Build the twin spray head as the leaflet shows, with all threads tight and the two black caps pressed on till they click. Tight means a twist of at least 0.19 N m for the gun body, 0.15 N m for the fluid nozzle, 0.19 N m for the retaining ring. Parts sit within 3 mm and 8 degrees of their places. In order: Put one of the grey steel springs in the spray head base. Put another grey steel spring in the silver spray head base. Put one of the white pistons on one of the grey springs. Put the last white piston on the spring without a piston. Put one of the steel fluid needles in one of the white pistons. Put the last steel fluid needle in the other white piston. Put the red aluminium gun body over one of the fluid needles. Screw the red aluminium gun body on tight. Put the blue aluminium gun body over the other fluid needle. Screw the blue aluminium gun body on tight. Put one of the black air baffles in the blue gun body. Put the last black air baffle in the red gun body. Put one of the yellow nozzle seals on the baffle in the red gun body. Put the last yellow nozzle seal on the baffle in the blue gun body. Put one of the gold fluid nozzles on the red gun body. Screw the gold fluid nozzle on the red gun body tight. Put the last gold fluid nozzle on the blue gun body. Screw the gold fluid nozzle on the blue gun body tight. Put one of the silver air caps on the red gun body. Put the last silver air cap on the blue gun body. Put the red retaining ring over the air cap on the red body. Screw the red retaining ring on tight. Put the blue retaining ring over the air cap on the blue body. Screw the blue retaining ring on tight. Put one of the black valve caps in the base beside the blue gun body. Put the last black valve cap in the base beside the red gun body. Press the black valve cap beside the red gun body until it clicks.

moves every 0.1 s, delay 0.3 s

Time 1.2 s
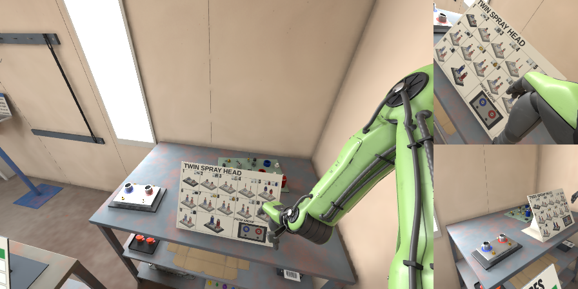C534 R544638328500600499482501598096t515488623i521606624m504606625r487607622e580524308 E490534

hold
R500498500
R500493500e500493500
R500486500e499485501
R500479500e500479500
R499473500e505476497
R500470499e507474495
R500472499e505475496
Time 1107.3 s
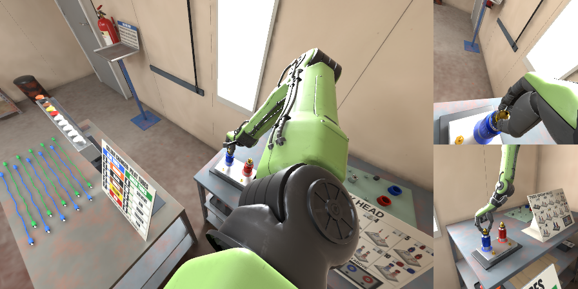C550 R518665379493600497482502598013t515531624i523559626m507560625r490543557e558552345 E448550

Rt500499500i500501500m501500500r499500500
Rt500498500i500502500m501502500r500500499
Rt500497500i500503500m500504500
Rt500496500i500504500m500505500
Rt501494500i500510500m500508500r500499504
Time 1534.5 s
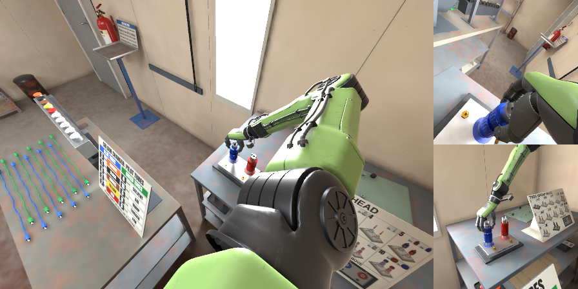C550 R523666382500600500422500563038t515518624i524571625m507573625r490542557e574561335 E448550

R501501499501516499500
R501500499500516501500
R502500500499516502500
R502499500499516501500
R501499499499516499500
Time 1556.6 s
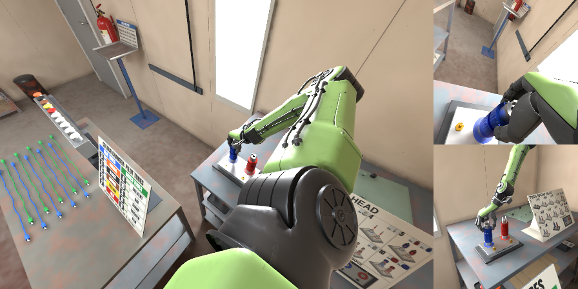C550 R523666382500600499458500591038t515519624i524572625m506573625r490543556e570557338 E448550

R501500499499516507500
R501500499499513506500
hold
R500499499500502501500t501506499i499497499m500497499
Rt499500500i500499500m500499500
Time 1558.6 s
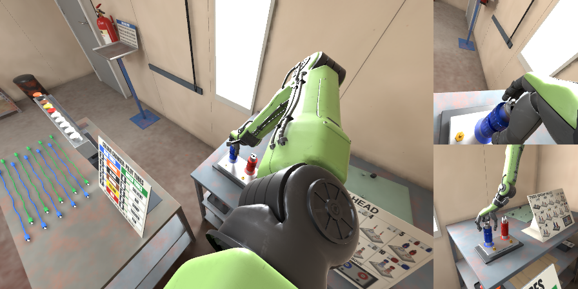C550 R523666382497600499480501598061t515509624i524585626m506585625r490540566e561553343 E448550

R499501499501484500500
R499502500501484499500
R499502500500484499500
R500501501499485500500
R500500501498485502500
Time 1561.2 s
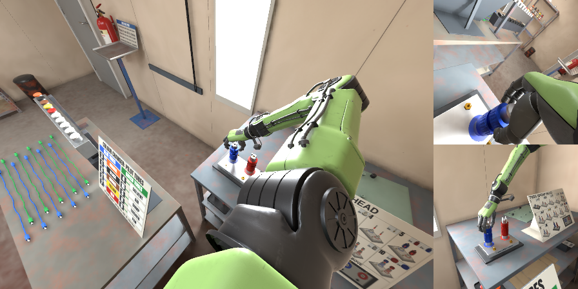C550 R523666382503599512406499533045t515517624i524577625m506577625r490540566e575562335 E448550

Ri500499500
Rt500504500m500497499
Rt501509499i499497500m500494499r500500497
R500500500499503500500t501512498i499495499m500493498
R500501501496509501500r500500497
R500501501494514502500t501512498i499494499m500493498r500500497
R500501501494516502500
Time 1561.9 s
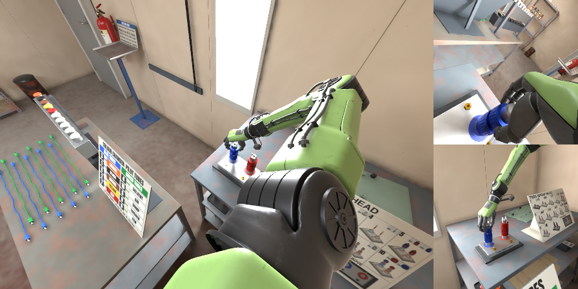C550 R523666382503599512406499533040t515518624i524573625m506574625r490540565e575562335 E448550

R501501501495516502500m500494499r500500497
R501502501495517502500r500500497
R501503500496517502500
R501503500497516501500r500501498
R500503500499516500500
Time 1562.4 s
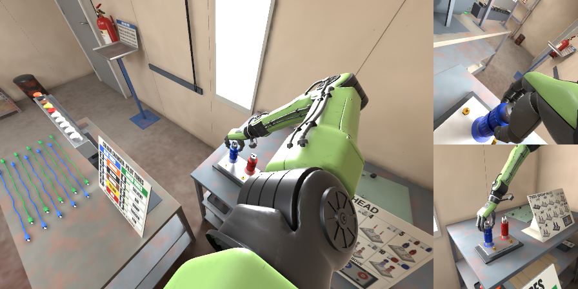C550 R523666382502600503415500553038t515519624i524572625m506573625r490540560e574561335 E448550

R500503499501516498500
R500502499502516498500r500501499
R501501499501516499500
R501501499500517501500
R501500499499517502500r500501499
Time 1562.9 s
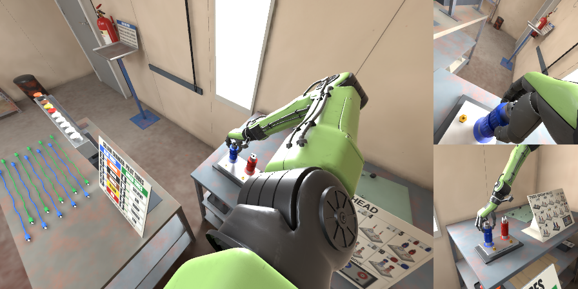C550 R523667383501600500434501575038t514519624i524572625m506573625r490541557e573560336 E448550

R501500500498516501500
R501500500498516500500
R500500499499516500500
R500500499500516501500t502508499i500496499m500495499
R501500499500516504500
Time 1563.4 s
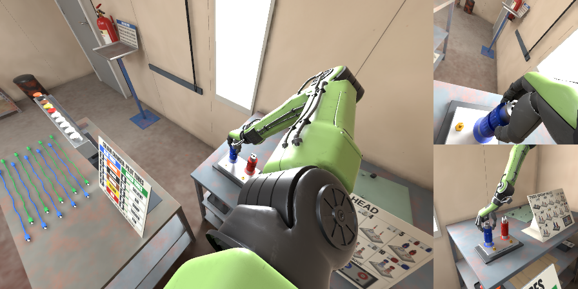C550 R523666382500600499458501591038t514519624i524572625m506573625r490543556e569557338 E448550

R501500499500516507500t502510499m499494499
R501500499500513507500t502511499i499495499
Ri499494499m500493498
Rt501505499i499497499m500496499
R500500499500500500500t500499500i500499500m501500500
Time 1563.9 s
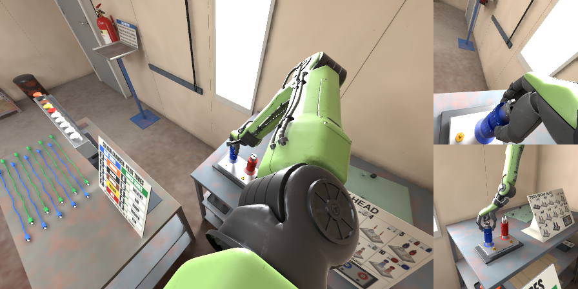C550 R523666382495600499483500599039t515519624i524572625m506573625r490543556e561553343 E448550

Rt500498500i500501500m500501500
Rt500497500i500503500m500503500
Rt500496500i500504500m500504500
Rt500492500i500509500m500508500r500499502
Rt500492500i500509500m500508500r500499505
Rr500499505
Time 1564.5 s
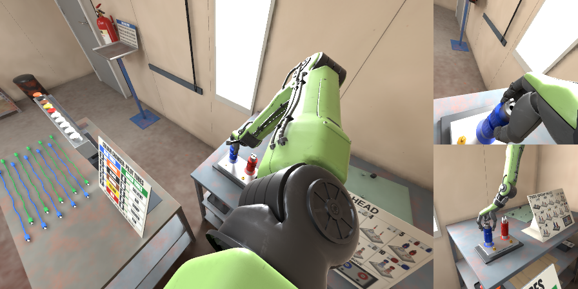C550 R523666382491600499492500600042t515518624i524575625m506576625r490543556e561553343 E448550

Rr500499506
Rr500499505
R499500500500496498500r500499504
R499500500500490494500
R498500501501486493500
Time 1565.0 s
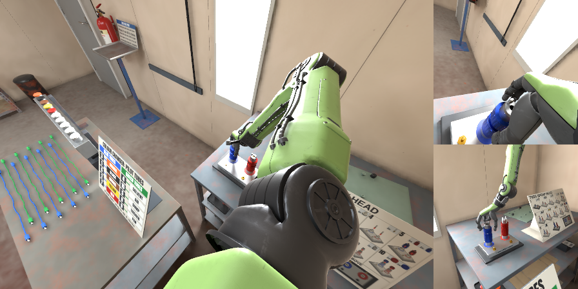C550 R523666382491600499492500600061t515509624i524585625m506585625r490541562e561553343 E448550

R499500500500484494500r500500501
R500499500500484497500
R501499500500484500500
R500501499501484500500
R499501499501484499500
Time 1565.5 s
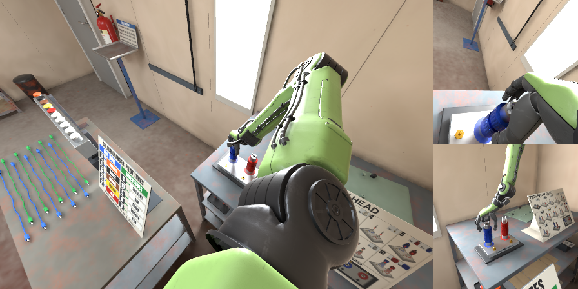C550 R523666382499600499474501597061t515508624i524585625m506585625r490540566e562553343 E448550

R499502500501484498500
R499502500500484499500
R500501500499485500500
R500500500498485502500
R501499500499484502500
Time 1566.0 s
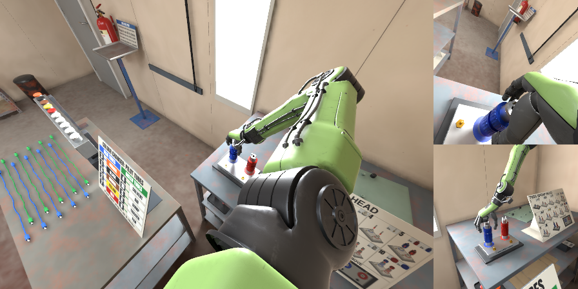C550 R523667382502600500448501585061t515508624i524585625m506585625r490540566e571559337 E448550

R501499500500484502500
R500498499502484500500
R500498499503484499500
R499498499504484498500
R499499499505485498500
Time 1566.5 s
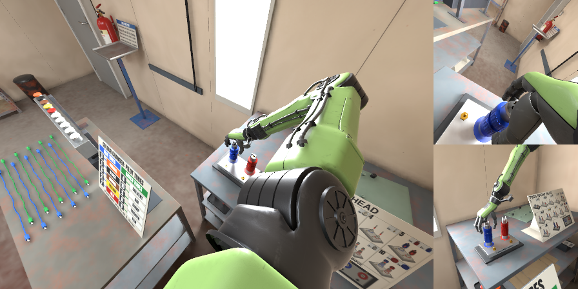C550 R523667382500600499426501567061t515508624i524585625m506585625r490540566e574561335 E448550

R500499499506485498500
R500499498506484498500
R500499498505487498500
hold
hold
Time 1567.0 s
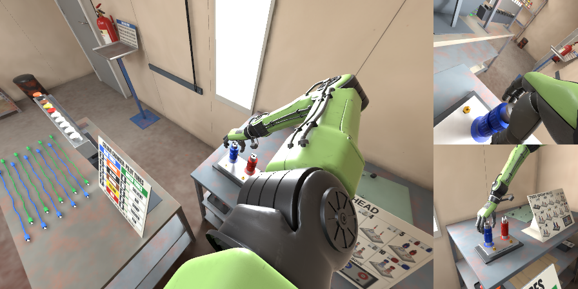C550 R523666382502600507410499544061t515508624i524585625m506585625r490540566e574562335 E448550

hold
Rt500506500i499495500m500495500
hold
Ri500495500m500495500
Rt500504500i500495500m500495500
Rt500504500i500495500m500495500
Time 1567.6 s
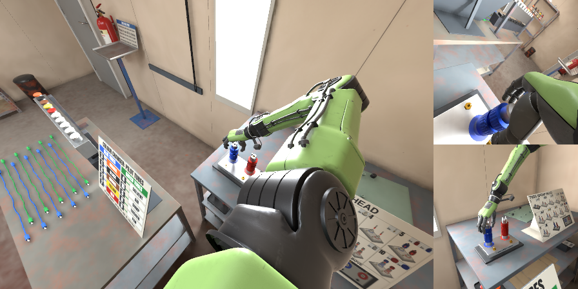C550 R523666382503599512406499533059t515509624i524584625m506584625r490540566e575562335 E448550

Rt500504500i500495500m500495500
Rt500504500i500495500m500495500
Rt500504500i500495500m500495500
Rt500499500i500499500m500499500
Rt500504500i500499500m500498499r500500499
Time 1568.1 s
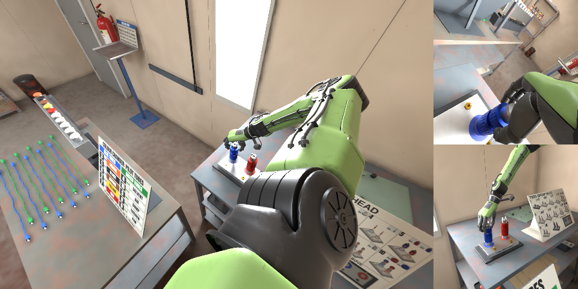C550 R523666382503599512406499533043t515517624i524575625m506575625r490540566e575562335 E448550

Rt501509498i500497499m500496498r500500497
Rt501512498i499495499m500494498
Rr500500497
Rt501511498i499494499m500493498r500500497
R500500500499503500500r500500497
R500500501496509501500r500500497
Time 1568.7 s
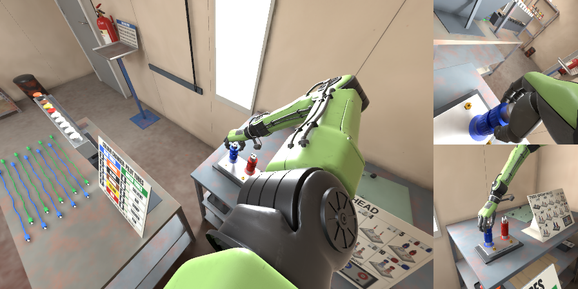C550 R523666382503599512406499533039t515519624i524573625m506574625r490540564e574562335 E448550

R500500501495514502500r500500497
R500501501494516503500
R500501501495517503500r500501498
R500501501495517502500
R500502500496516501500
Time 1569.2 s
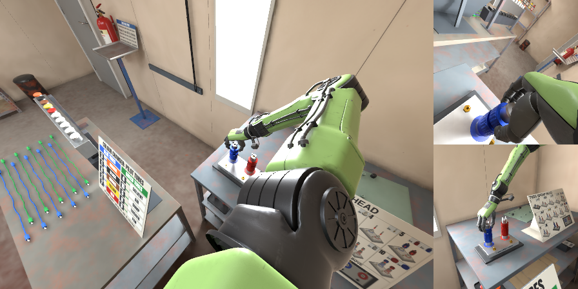C550 R523666382502600506411499546038t515519624i524573625m506573625r490541559e574561335 E448550

R500502500497516501500m500494499r500501499
R500503500499516500500
R500503499501516498500
R500502499501516498500
R500501499501516499500
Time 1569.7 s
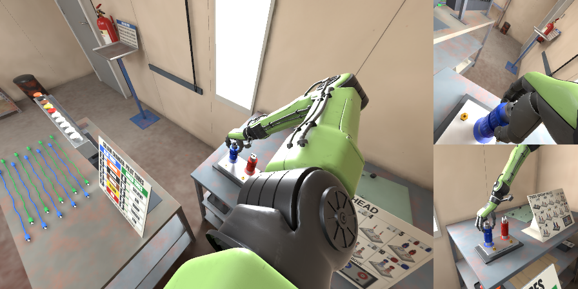C550 R523667382500600499428501570038t514519624i524572625m506572625r490542557e574561335 E448550

R501500499500516500500r499501499
R501499499499516502500
R501499499499516502500
R501499499499516500500
R500500500499516499500
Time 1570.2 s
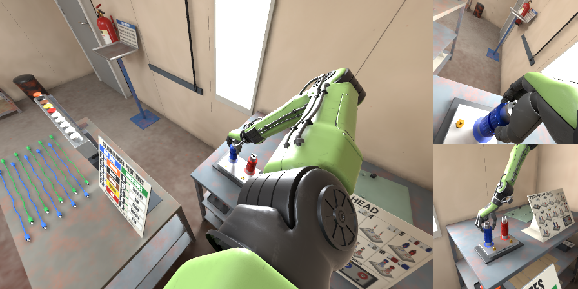C550 R523666382501600500451500587038t514519624i524572625m506573625r490543556e572559337 E448550

R499500500500516501500
R500500499500516504500
R502500499500516507500
R502500499500512507500
R501500499500506504500
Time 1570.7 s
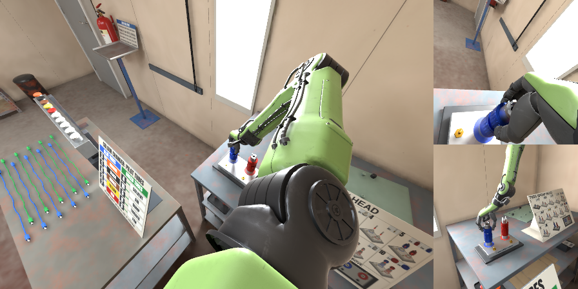C550 R524666382499600499475501597038t515519624i524573625m506573625r489543556e562553343 E448550

Rt501506499i500497499m500497499
Rt499500500i500499500m500500501
Rt500498500i500501500m500501500
Rt500497500i500503500m500502500
Rt500496500i500504500m500504500
Rt500493500i500508500m500509500r500499502
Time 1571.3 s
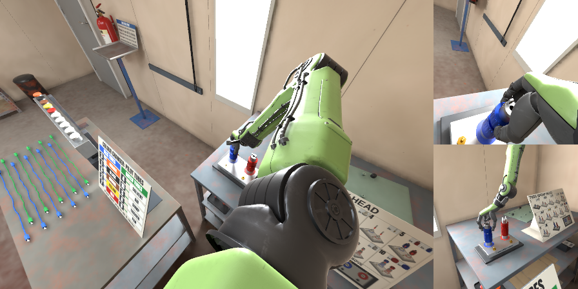C550 R524666382491600500492500600041t515518624i524574625m506575626r489543556e562553343 E448550

Rt500493500i499509500m500509500r500499505
hold
Rr501499505
Rr501499505
Rr500499504
Rr500499503
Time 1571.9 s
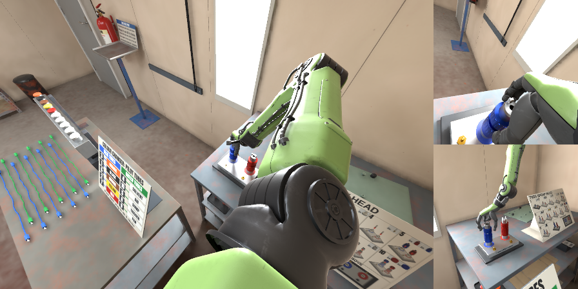C550 R524666382491600499491500600059t515510624i524584625m506585626r489542560e562554343 E448550

R499500500500497498500
R498500500500491494500
R498500500500486492500
R499499500500484494500
R500499500500484497500
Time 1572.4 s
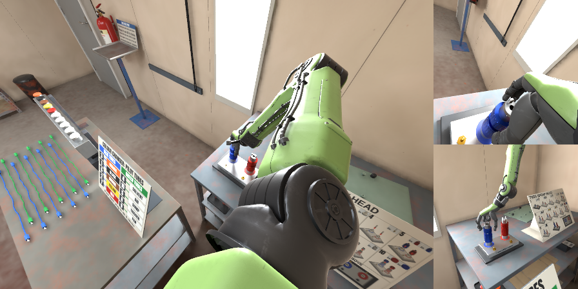C550 R523666382491600499490500600061t515509624i523585625m506585626r490540565e561553343 E448550

R501499499500484500500
R501500499501484500500
R500501499501484499500
R499502500501484498500
R498502500500484499500
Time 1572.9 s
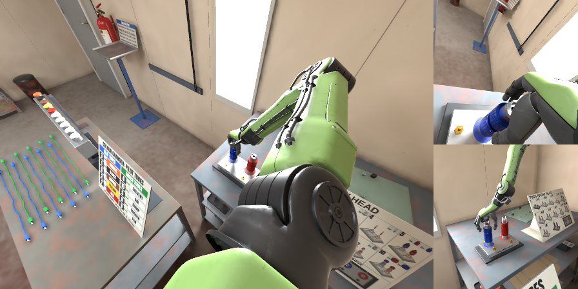C550 R523666382500600499464501593061t515509624i523585625m506585626r490540566e567556340 E448550

R499501500499484500500
R500500500498484502500
R501499501498484502500
R501499500500485501500
R500499500502485500500
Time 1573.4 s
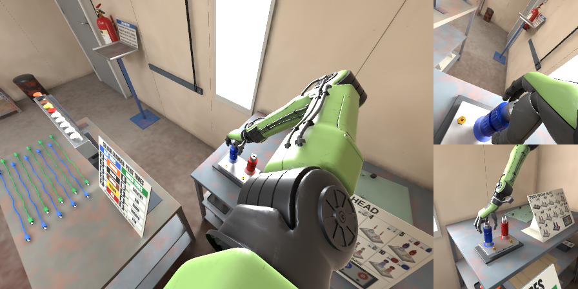C550 R523667382502600500441501580061t515509624i523585625m506585626r490540566e573560336 E448550

R499499499503484499500
R499498499504484499500
R500498498505484498500
R500499498506484498500
R500499498506484497500
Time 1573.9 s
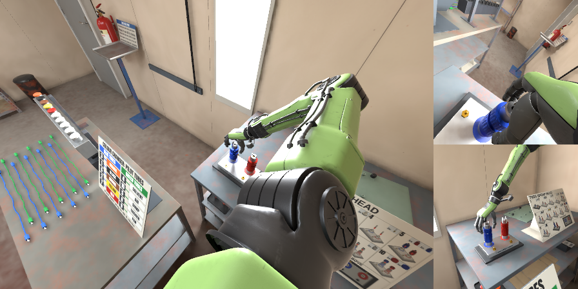C550 R523667382501600500421500561061t515509624i523585625m506585626r490540566e574561335 E448550

R500499499505488498500
hold
hold
R500500499500500500500
hold
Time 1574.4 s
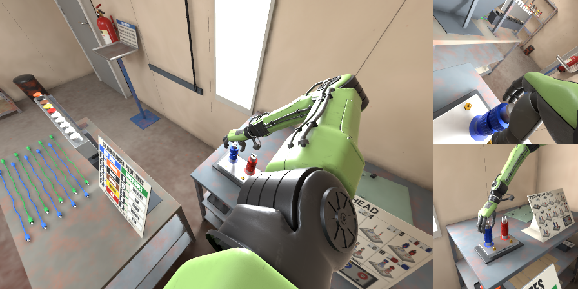C550 R523666382503599511406499534061t515509624i523585625m506585626r490540566e574561335 E448550

hold
Rt500506501i500495500m500495500
hold
Rt500505500i500495500m500495500
Rt500504500i500495500m500495500
Rt500503500i500495500m500495500
Rt500504500i500495500m500495500
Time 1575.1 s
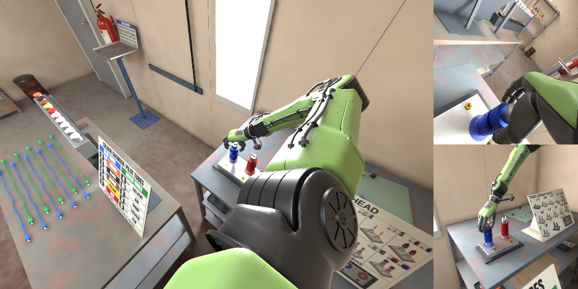C550 R523666381503599512406499533051t515514625i523581625m506581626r490540566e575562335 E448550

Rt500504500i500495500m500494500
Rt500504500i500495500m500494500
Rt500501500i500499500m500499500
R500500500t501506499i500498500m500498499
Rt501511498i500497499m500496498r500500497
Rt501512498i500495499m500494498
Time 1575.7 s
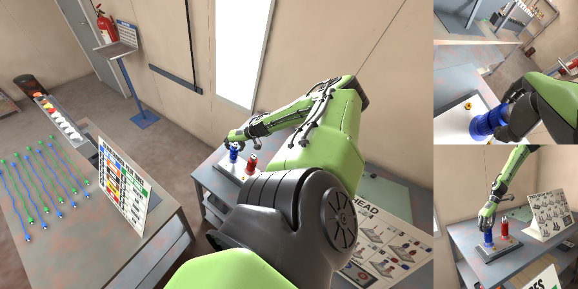C550 R523666381503599512406499533040t515518625i523573626m506574626r490540566e575562335 E448550

Rr500500497
Rt500512498i499493499m500492498r500500497
R499500500499503500500
R499500501496509501500i499494499r500500497
R500500501494514502500t501510498i499495499m500494498r500501497
R500501502494516503500t501509499i499497500m500495499
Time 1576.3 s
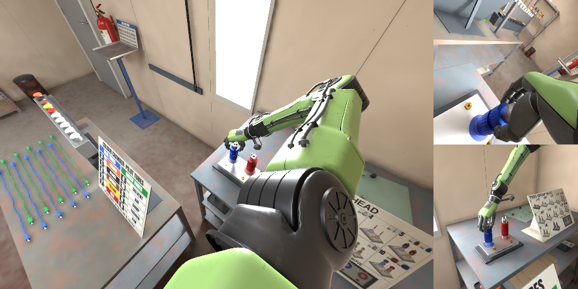C550 R523666381503599512406499533039t515520624i524573625m506574625r490540562e575562334 E448550

R500501502495517503500r500501498
R500501501495516502500r500501498
R501502501496516501500t501511498i500496499
R500503501497516501500t502512498i500495499m500494499r500501499
R500503500499516500500t502513498
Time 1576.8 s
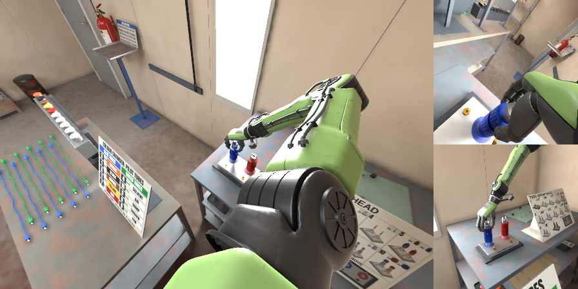C550 R523666382501600504414499551039t515519625i524572626m507573625r490541558e574561335 E448550

R500502500501516498500
R500502499502516497500i499496499
R500501499501516499500
R501500499500516501500
R501500500499516502500
